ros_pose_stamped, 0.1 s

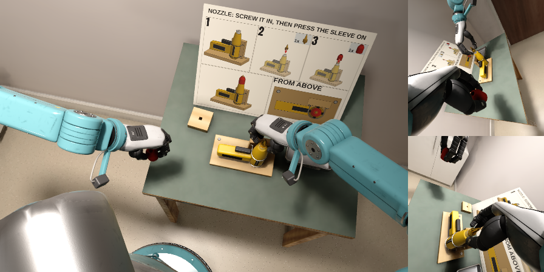R 484 -173 158, -1 0 -100, 51 86 0, 24, tips 15 27 124, 24 66 125, 7 66 125. L 371 69 179, 0 0 -100, -64 77 0, 19, tips 15 -28 124, 24 -62 125, 6 -62 125. Base. Camera 157 -124 975, 34 11 -93, 31 -95 0
right_pose: {position: {x: 0.4843, y: -0.1733, z: 0.1577}, orientation: {x: -0.267, y: -0.964, z: 0.001, w: 0.003}}
right_gripper: {position: 0.0244}
right_thumb: {thumb_x: 0.0146, thumb_y: 0.0267, thumb_z: 0.1244}
right_index: {index_x: 0.0239, index_y: 0.0659, index_z: 0.1251}
right_middle: {middle_x: 0.0066, middle_y: 0.0664, middle_z: 0.1253}
left_pose: {position: {x: 0.3710, y: 0.0690, z: 0.1795}, orientation: {x: -0.341, y: 0.940, z: 0.000, w: 0.000}}
left_gripper: {position: 0.0192}
left_thumb: {thumb_x: 0.0152, thumb_y: -0.0276, thumb_z: 0.1243}
left_index: {index_x: 0.0243, index_y: -0.0621, index_z: 0.1250}
left_middle: {middle_x: 0.0063, middle_y: -0.0616, middle_z: 0.1251}
base: {forward: 0.0000, left: 0.0000, turn_left: 0.000}

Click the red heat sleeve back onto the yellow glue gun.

right_pose: {position: {x: 0.4836, y: -0.1739, z: 0.1577}, orientation: {x: -0.106, y: -0.994, z: 0.002, w: 0.002}}
right_gripper: {position: 0.0248}
right_thumb: {thumb_x: 0.0142, thumb_y: 0.0263, thumb_z: 0.1244}
right_index: {index_x: 0.0239, index_y: 0.0658, index_z: 0.1251}
right_middle: {middle_x: 0.0061, middle_y: 0.0662, middle_z: 0.1253}
left_pose: {position: {x: 0.3712, y: 0.0695, z: 0.1794}, orientation: {x: -0.341, y: 0.940, z: 0.000, w: 0.000}}
left_gripper: {position: 0.0044}
left_thumb: {thumb_x: 0.0172, thumb_y: -0.0464, thumb_z: 0.1191}
left_index: {index_x: 0.0217, index_y: -0.0526, index_z: 0.1223}
left_middle: {middle_x: 0.0058, middle_y: -0.0525, middle_z: 0.1213}
base: {forward: 0.0000, left: 0.0001, turn_left: 0.000}
